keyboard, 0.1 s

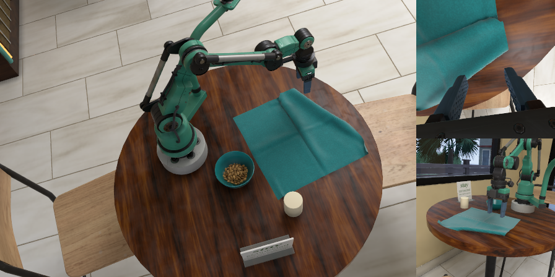R 93 1027 770, 0 100 0, -24 0 97, 47. Camera 1866, -15 85 51, 98 17 0

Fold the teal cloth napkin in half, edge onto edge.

> a3 f1 w3 e8 x4
